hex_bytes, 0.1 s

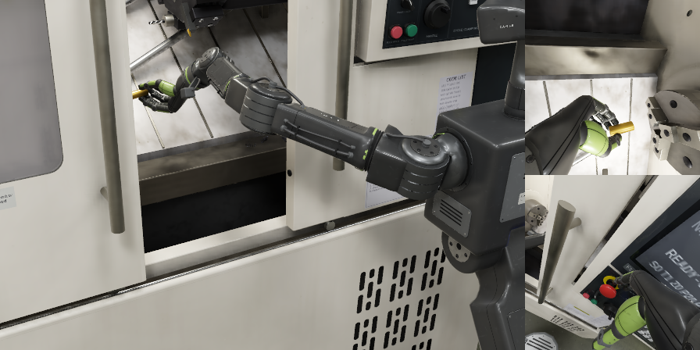R 359 336 1606, 0 100 0, -47 0 88, 96, tips 15 -12 123, 21 106 124, 4 106 125, -13 107 122, -28 104 102. L -267 724 1773, -93 -1 37, -7 -98 -20, 13, tips 16 -34 123, 21 -62 125, 4 -62 125, -13 -57 122, -28 -59 110. Camera 1159, 1 47 88, 100 -3 0

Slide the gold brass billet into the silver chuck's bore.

8008008008008008000008008008008008008008008008008008008008008008008708138617B57FB84AFFF800800800800800800800800800800800800800800800
